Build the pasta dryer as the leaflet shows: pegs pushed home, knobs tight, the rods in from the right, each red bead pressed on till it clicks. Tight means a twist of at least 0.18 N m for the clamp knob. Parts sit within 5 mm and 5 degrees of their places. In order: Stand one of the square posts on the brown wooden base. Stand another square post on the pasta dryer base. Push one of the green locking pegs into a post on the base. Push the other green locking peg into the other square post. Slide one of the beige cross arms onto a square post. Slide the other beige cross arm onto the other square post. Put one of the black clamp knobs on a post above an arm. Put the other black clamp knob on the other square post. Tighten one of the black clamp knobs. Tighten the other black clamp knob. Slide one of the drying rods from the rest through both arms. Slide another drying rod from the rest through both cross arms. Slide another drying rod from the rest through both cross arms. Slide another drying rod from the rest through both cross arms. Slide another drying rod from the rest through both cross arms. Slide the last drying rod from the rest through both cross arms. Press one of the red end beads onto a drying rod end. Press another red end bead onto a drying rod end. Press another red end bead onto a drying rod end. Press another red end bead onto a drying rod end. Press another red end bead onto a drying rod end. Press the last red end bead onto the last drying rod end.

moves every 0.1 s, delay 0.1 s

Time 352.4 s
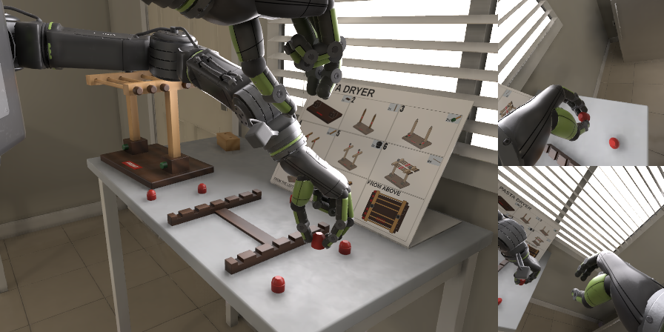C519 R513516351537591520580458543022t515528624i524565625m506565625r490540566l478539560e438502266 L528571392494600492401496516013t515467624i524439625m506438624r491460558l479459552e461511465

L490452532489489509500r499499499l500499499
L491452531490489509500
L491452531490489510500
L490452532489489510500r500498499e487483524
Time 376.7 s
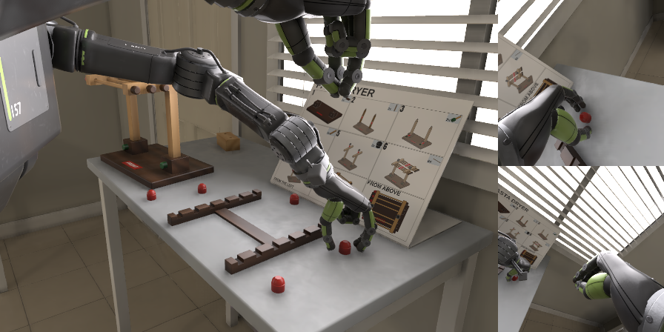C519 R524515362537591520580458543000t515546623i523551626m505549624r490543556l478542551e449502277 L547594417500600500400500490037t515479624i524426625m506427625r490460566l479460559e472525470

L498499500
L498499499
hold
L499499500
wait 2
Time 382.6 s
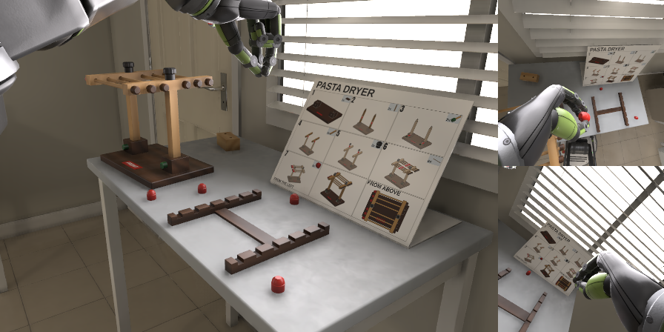C519 R498516417529591530563458565000t515546623i523551626m505549624r490543556l478542551e452503317 L467494512506567426446440441013t515468624i524439625m506440625r490457556l478459551e378486535

B465527558
B472521546
B480516534
B489509519
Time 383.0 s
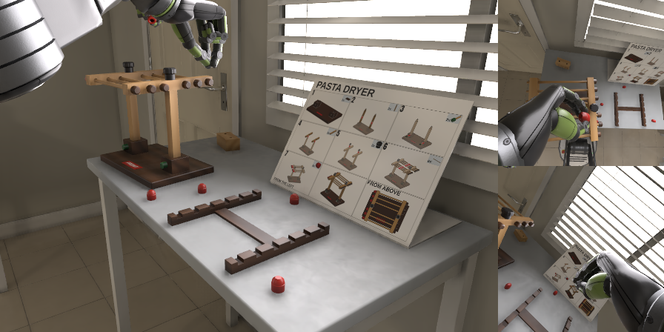C519 R477515443524591535552458575000t515546623i523551626m505549624r490543556l478542551e450503334 L432494531519567428457440433013t514468624i524440625m506440625r490457556l478459551e345486539

hold
hold
hold
hold
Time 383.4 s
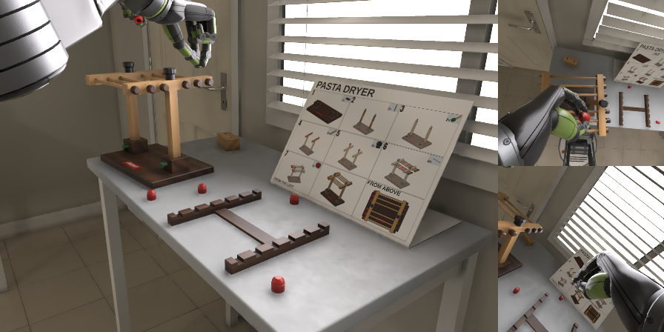C519 R476516445523591535551458575000t515546623i523551626m505549624r490543556l478542551e450503336 L430494532519567429458440432013t514468624i524440625m506440625r490457556l478459551e343486539

hold
hold
hold
hold
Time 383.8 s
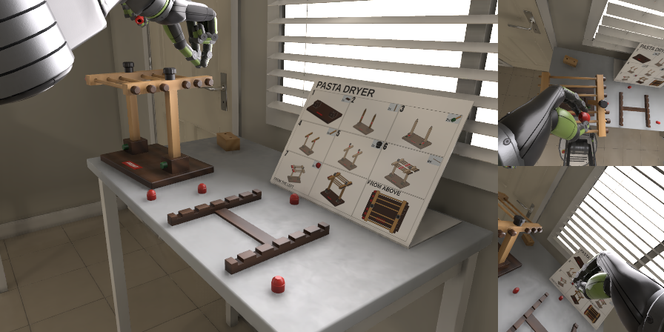C519 R475516445523591535550458576000t515546623i523551626m505549624r490543556l478542551e449503335 L428494532520567429458440432013t514468624i524440625m506440625r490457556l478459551e342486539

hold
R498500503500502504500 L493502504497497500500
R495501506500505509500 L483505510493494500500
R491502512499508515500 L472509517488491500500t502483494i498507497m499509496
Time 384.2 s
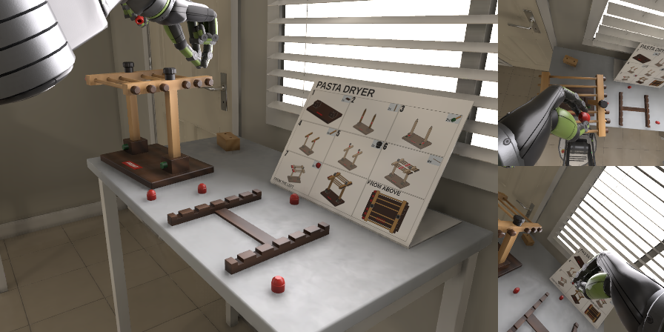C519 R476516446520592535554460574000t515546623i523551626m505549624r490543556l478542551e451502338 L427495533522565427460438433013t514468624i524440625m506440625r490457556l478459551e339488541

R490504517498510520500 L465513522484489501500
R489506519498511523500 L460519526481487501500
R490507519498512524500 L460524527480486501500
R490507518498513525500 L461528525481486501500
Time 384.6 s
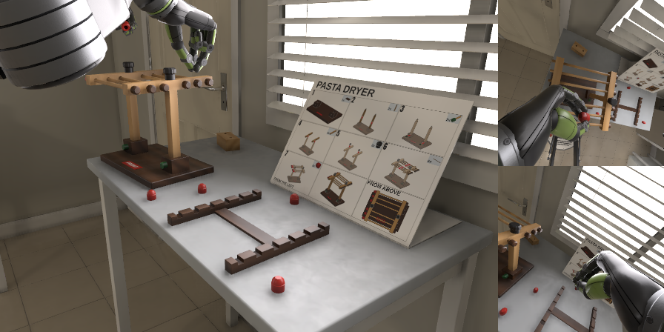C519 R471519453496595531573482565000t515546623i523551626m505549624r490543556l478542551e456500349 L413502543535546418472422444013t515467623i523439625m506440625r490457556l478459551e322499546

R490507518498513525500 L462529522482487501500e458521501
R490508517498513525500 L464532520483488501500e460517498
R490508517499513525500 L467536519484488501500
R491509517499513525500e505500523 L469538518485489501500
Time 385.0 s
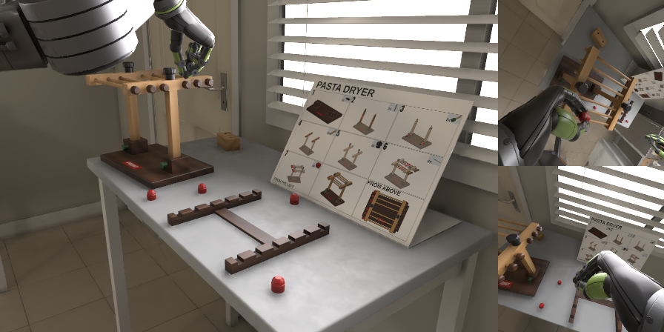C519 R465522462466589532586515550000t515546623i523551626m505549624r490543556l478542551e459499360 L398515553551523417482409463013t515467623i523439625m506440625r490457556l478459551e304507545

R491509517498512525500e504500521 L470539516486490501500
R490509516498512525500 L473538514487490501500
R490509516498513525500 L478534511488491501500
R490509516499513525500 L491522500492494501500
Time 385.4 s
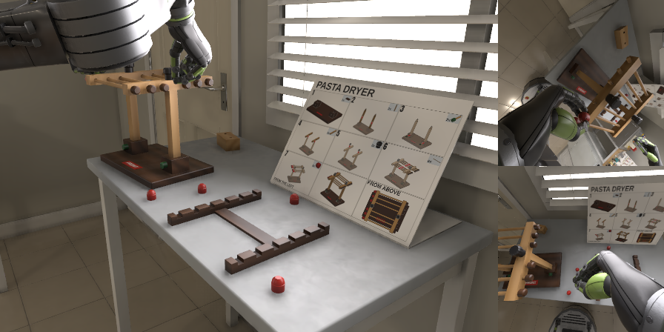C519 R460526470442572538581549532000t515546623i523551626m505549624r490543556l478542551e461501369 L386531561564507423488403481013t515467623i523439625m506440625r490457556l478459551e293512542

R489510516499513525500 L503510491
R490510515499512525500 L506502490499499500500
R489510515499512525500 L502500495500500500500
R488510516498513525500
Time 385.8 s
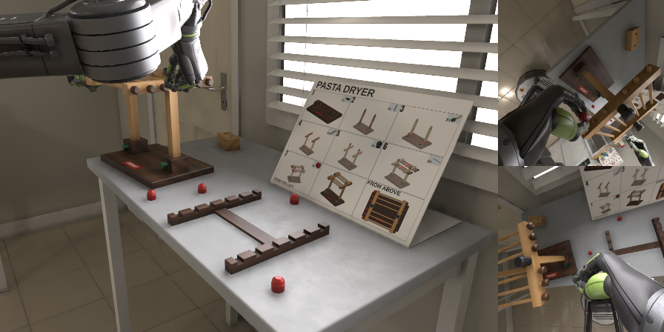C519 R455530478427547550561577517000t515546623i523551626m505549624r490543556l478542551e462506376 L386536559567503426489402486013t515467623i523439625m506440625r490457556l478459551e292513541

R487510516498513525500
R487510516498513525500
R487510515499512525500e499516508 L500498498
R489509514499512523500
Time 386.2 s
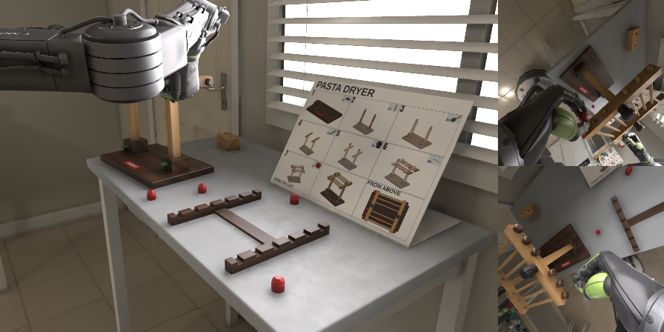C519 R450533486425521563530595504000t515546623i523551626m505549624r490543556l478542551e462513380 L386536560567503425489402486013t515467623i523439625m506440625r490457556l478459551e292512541

R489508512499511521500
R491506509499508516500 L500499498
R494503505500505510500
R497501502500502505500
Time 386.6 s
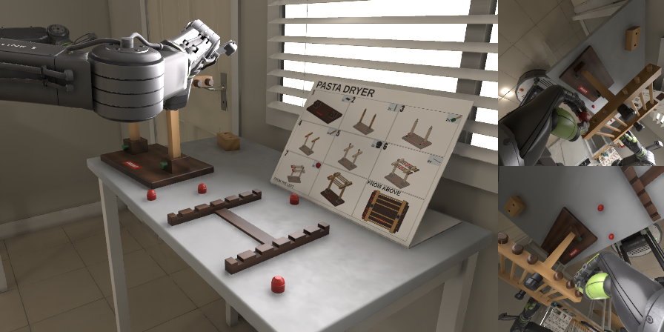C519 R446536492432502573502600500000t515546623i523551626m505549624r490543556l478542551e461519381 L386536559566503425489402486013t515467623i523439625m506440625r490457556l478459551e292512541

hold
hold
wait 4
R500498497 L501498498
hold
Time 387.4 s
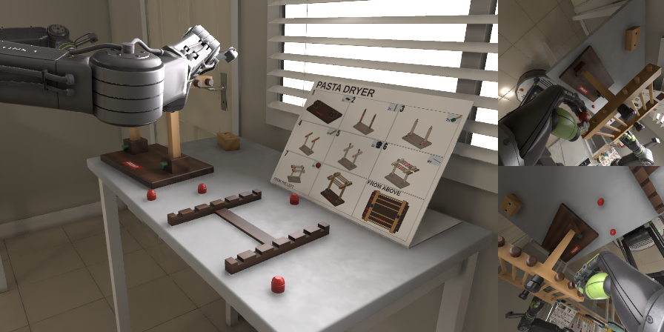C519 R445536493432500574500600500000t515546623i523551626m505549624r490543556l478542551e461519382 L386536559566503425489402486013t515467623i523439625m506440625r490457556l478459551e292512542

Lt500484495i498509498
hold
L499498498
hold
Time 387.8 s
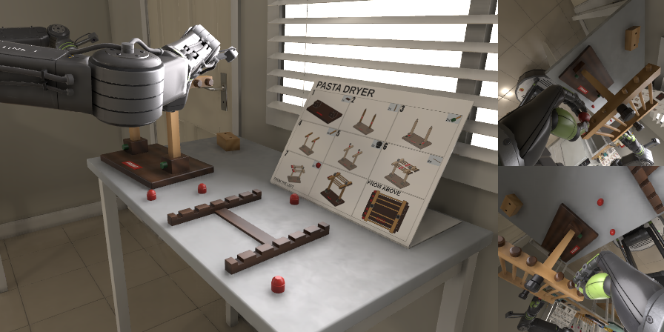C519 R445536492432500574500600500000t515546623i523551626m505549624r490543556l478542551e461519381 L387536559566503425489402486013t514468624i523439625m505440625r490457556l478459551e292512542

R497500502
R495501505
R494501505
R495500504
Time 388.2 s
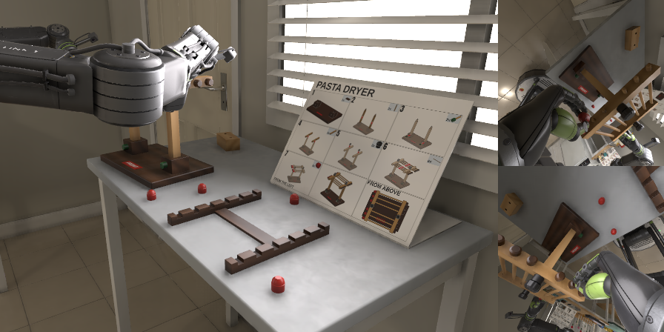C519 R444536494432500573500600500000t515546623i523551626m505549624r490543556l478542551e461519383 L387536559566503425489402486013t514468624i523440625m505440625r490457556l478459551e292512542

R496499503 L500499498
R496499502
hold
hold
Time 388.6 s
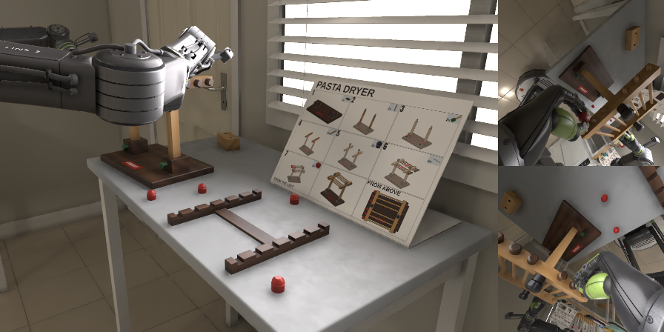C519 R442537496432500574500600500000t515546623i523551626m505549624r490543556l478542551e461519385 L387536559566503425489402486013t514468624i523440625m505440625r490457556l478459551e292512542

hold
R503498495 L503498496
R505498493 L507498493
R504499494 L508498492
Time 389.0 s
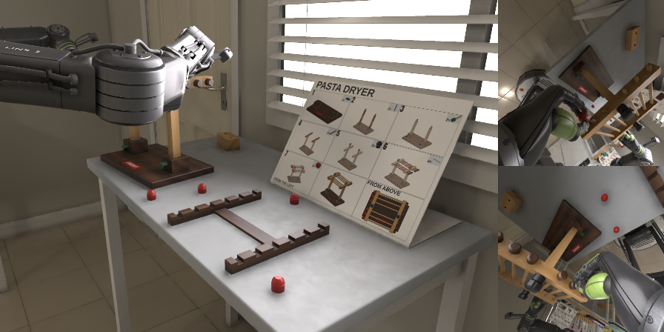C519 R443536495432500574500600500000t515546623i523551626m505549624r490543556l478542551e461519384 L388536559566503425489402486013t514468624i523440625m505440625r490457556l478459551e292512542

L507498493
L505498494
L504499494
L503499494
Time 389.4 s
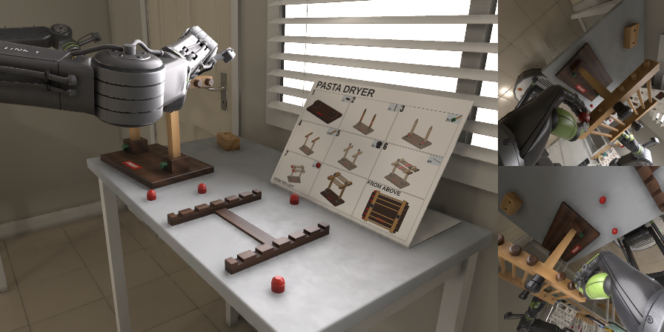C519 R444537494432500574500600500000t515546623i523551626m505549624r490543556l478542551e461519383 L391536556566503425489402486013t514468624i523440625m505440625r490457556l478459551e293513542

L503499494
L502498496
hold
hold
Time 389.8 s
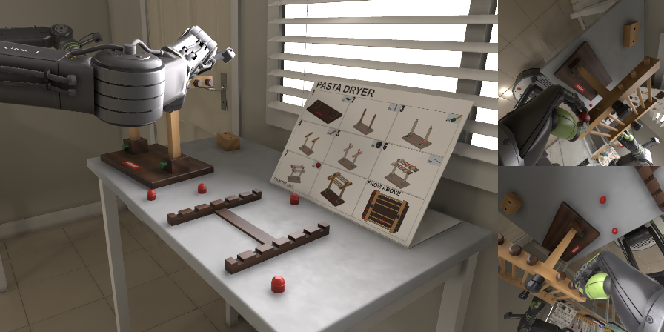C519 R444537494432500574500600500000t515546623i523551626m505549624r490543556l478542551e461519383 L392536555566503425489402486013t514468624i523440625m505440625r490457556l478459551e293513542

hold
R498499500 L500499497t502483495i499509497m501508497
R496499501 L501499497
R496499501 L502499497
R497499501 L502499496
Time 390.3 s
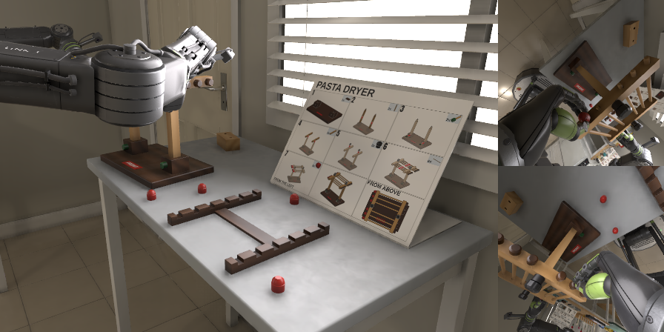C519 R443537495432500574500600500000t515546623i523551626m505549624r490543556l478542551e461519384 L392536554566503425489402486013t514468624i524440625m507440625r490457556l478459551e293513542

R497499501 L502498495
R498499501 L502498496t502485495i498508497m499508497
R498499500 L502498496
R497499500 L502499495
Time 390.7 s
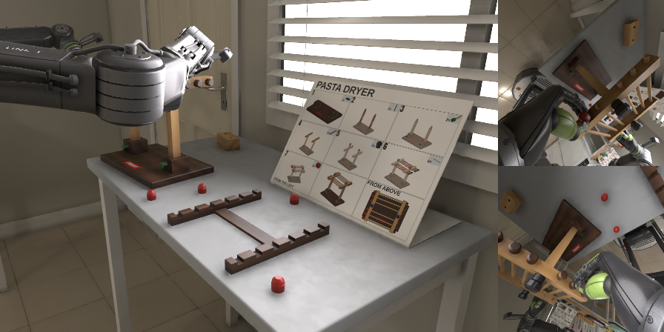C519 R442537496432500574500600500000t515546623i523551626m505549624r490543556l478542551e461519385 L393536554567503425489402486013t514468624i523440625m507440625r490457556l478459551e293513542

hold
L502498496t502484495
L502498496t502484494m500508496
R498499501
hold
Li499509497
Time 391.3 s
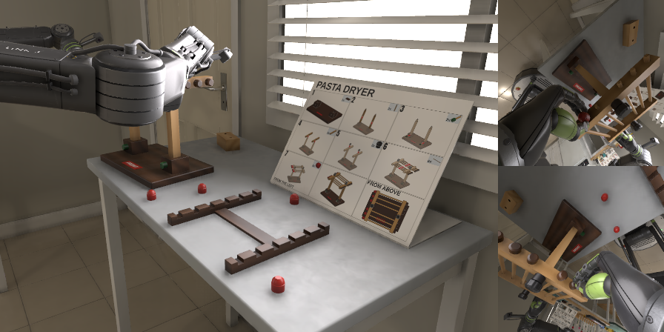C519 R442537496432500574500600500000t515546623i523551626m505549624r490543556l478542551e461519385 L393536553567503426489402486013t515468623i523439625m506440625r490457556l478459551e293513542

hold
R499499498 L501498496
R501499496 L501498497
R505499491
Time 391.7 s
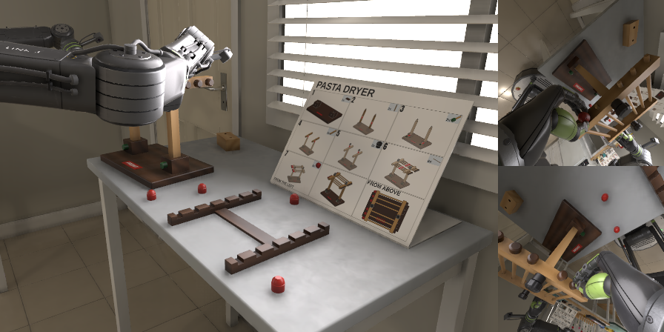C519 R443537496432500574500600500000t515546623i523551626m505549624r490543556l478542551e461520384 L393536553567503425489402486013t515468623i524440625m507440625r490457556l478459551e294513542

R509499487 L499498498
R509499488
R506499491
R503499494
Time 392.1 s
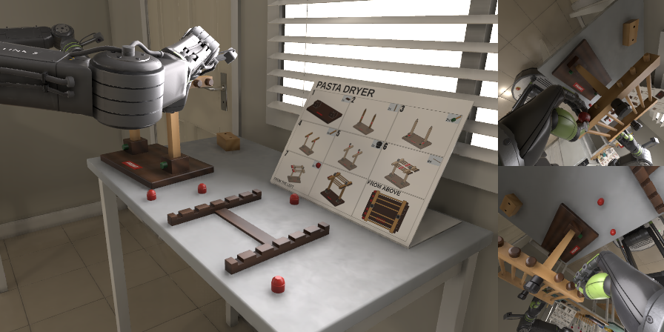C519 R446537492432500574500600500000t515546623i523551626m505549624r490543556l478542551e461520381 L393536553566503425489402486013t515468623i524440625m507440625r490457556l478459551e293513542

hold
hold
hold
L499499499
L498499500
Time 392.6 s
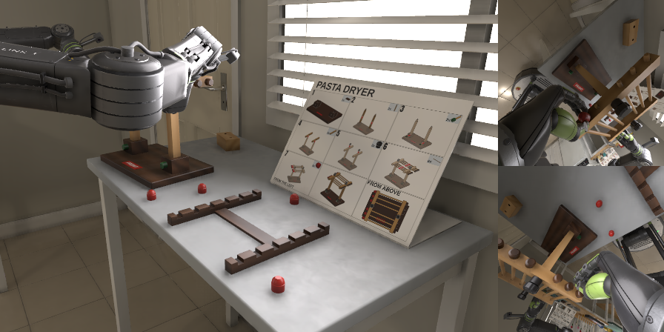C519 R446537491432500574500600500000t515546623i523551626m505549624r490543556l478542551e461520381 L393536553566503425489402486013t515468623i524440625m507440625r490457556l478459551e293513542

L498498500
hold
hold
hold
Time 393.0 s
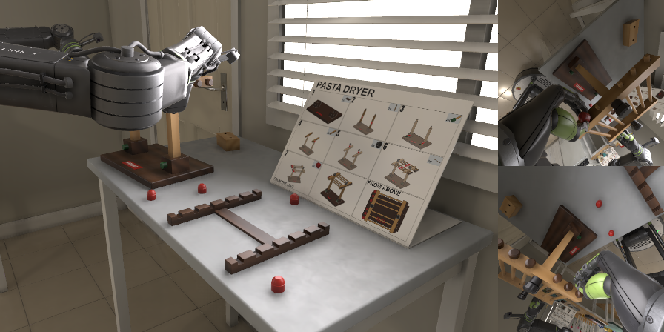C519 R446537491432500574500600500000t515546623i523551626m505549624r490543556l478542551e461520381 L393536554566503425489402486013t515468623i524440625m507440625r490457556l478459551e293513542

R502497496500498496500e501493500 L499498499t501492498i499505499m500504499
R504495492501496491500 Lt500501500i500501500m500501500
R507492488501493485500 Lt500502500i500498500m500498500
R510490485502490480500 L499498500t500504500i500496500m500496500
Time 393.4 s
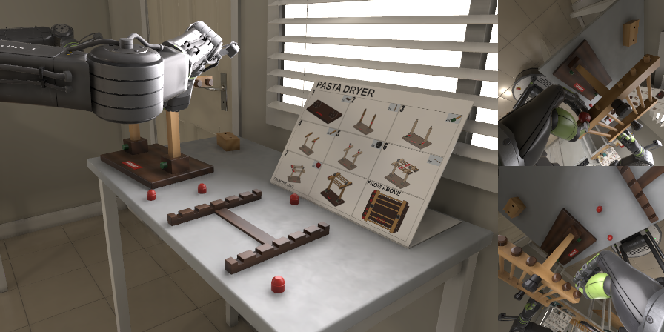C519 R448535488428508569512599501000t515546623i523551626m505549624r490543556l478542551e461516380 L393536554566503425489402486016t515469624i525438626m507438625r490457556l478459551e293513542

R511488483502488477500 L494498505t500507500i500492499m500492499r500501502l500501501
R511488482502487475500 L488495508501501499500t500505501i499492500m500491500r500500504l501503503
R511488482502487474500 L485482503506505498500i499495500m500495500r500501504l501502505
R511488482502488475500 L485468494512509497500t500501500i500499500m500499500r500503504
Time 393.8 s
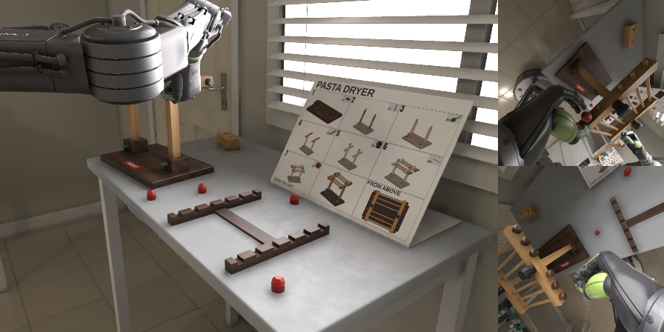C519 R453532481424534556547588510000t515546623i523551626m505549624r490543556l478542551e462509377 L388532556564505424487402483031t515475624i524430625m507429625r490457559l479461554e292512542

R511487482502488475500 L488459484515513497500r500503504
R511488481502487475500 L491455477516514497500r500501505l500500502
R510488481501487475500e498485488 L494453475517515496500t500501500e504487502
R510488482501487475500e498486487 L496454474517516495500r500500502l500500502
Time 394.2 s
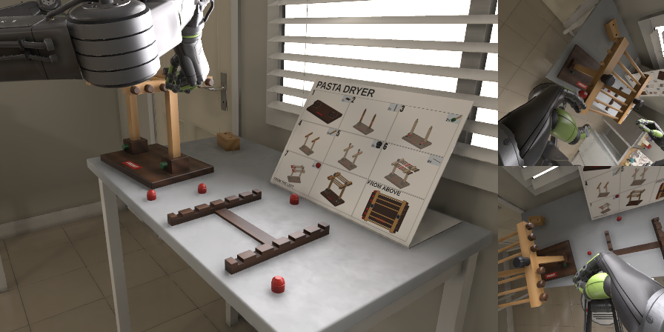C519 R458528473433560543573564524000t515546623i523551626m505549624r490543556l478542551e461503371 L383515548549521415477410464031t515476624i524430625m507430625r490460565l478461557e291508541

R509488482502487475500e498491486 L502457473517517494500r500500501
R509489482502488475500e497493482 L510461472516518493500l501500502
R509489482502488475500 L521468472515519492500
R509490481502487475500 L530475472514519491500
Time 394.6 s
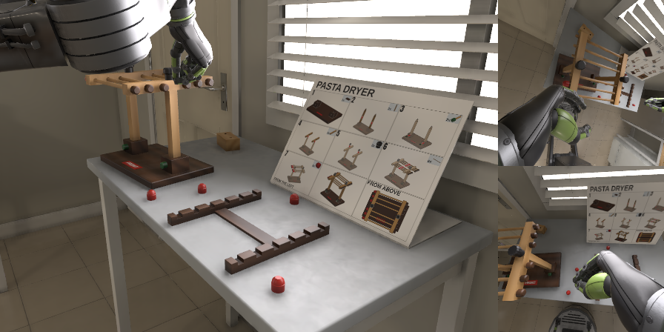C519 R463525465453581534585532541000t515546623i523551626m505549624r490543556l478542551e460500364 L387499536528539413457424452031t514476624i524430625m507430625r490460566l479461559e301503544

R509489481502487475500 L539483474512519491500
R508489480502487475500 L545491475511519491500
R508490481502488475500 L547497477509518491500
R508490481502488475500 L547499479507516491500
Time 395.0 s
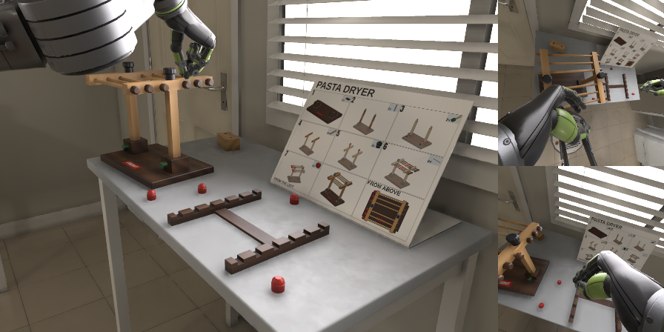C519 R468521457480593530582499558000t515546623i523551626m505549624r490543556l478542551e458499354 L405495526509552415434439456031t514476624i524430625m507430625r490460566l479461559e321499546

R508490480502487475500 L544500481507515491500e544494495
R507491480502487475500 L539500482506514492500e538492493
R506492481502488477500 L530499486505510494500e531494493
R506493484501490479500 L519499491503506496500e522498494
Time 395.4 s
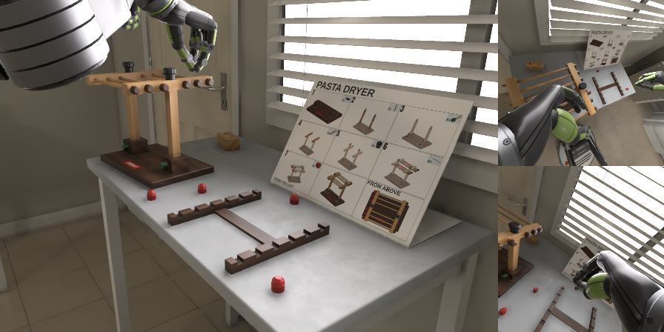C519 R473517449510594533563469571000t515546623i523551626m505549624r490543556l478542551e453501342 L422495519498559419420451466031t514476624i524430625m507430625r490460566l479461559e338496543

R504495488501492484500 L508500496501503498500
R501496493501495490500 L501499499
R500496497501498495500
R499499499500499499500
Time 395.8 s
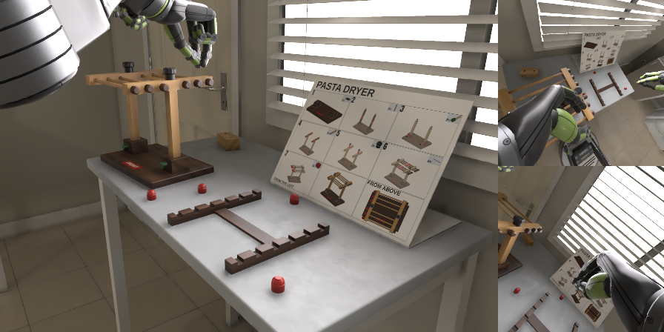C519 R475516446523591535551458575000t515546623i523551626m505549624r490543556l478542551e450504336 L424495518497560420418453468031t514476624i524430625m507430625r490460566l479461559e341496542

hold
hold
hold
hold
R498499500 L497499500
